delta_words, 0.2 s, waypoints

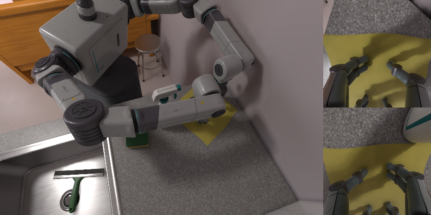R 145 674 305, 1 100 0, -73 1 69, 41, tips 0 -30 146, 12 29 147, -12 29 147. L 232 675 397, 0 100 0, 72 0 -69, 42, tips 0 30 145, 12 -29 146, -12 -29 146. Camera 1602, -1 88 47, 100 1 0

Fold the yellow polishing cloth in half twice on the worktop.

R down 3 tipaway 0 open 1t500500500i500501500m500501500 L right 1 down 3 tipaway 0 open 1t500500500i500499501m500500500
